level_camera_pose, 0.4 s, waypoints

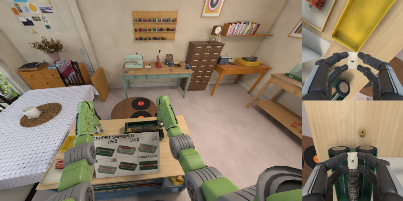R 80 706 519, 0 100 0, 10 0 -100, 21, tips 19 -19 146, 18 18 146, -18 19 147, -18 -18 146. L -413 700 453, 0 100 0, -59 0 80, 21, tips 19 19 145, 18 -18 145, -18 -19 146, -18 19 145. Base. Camera 1703, 0 65 76, 100 0 0
R520677380500600500510500400021t500500500i500500500m500500500r500500500 L397675363500600500441500580021t500500500i500500500m500500500r500500500 B500500500

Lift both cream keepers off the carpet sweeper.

R526677380500600500510500400006t500507498i500487495m500485494r500515495 L375675345500600500419500558007t500494498i500511496m500512496r500488496
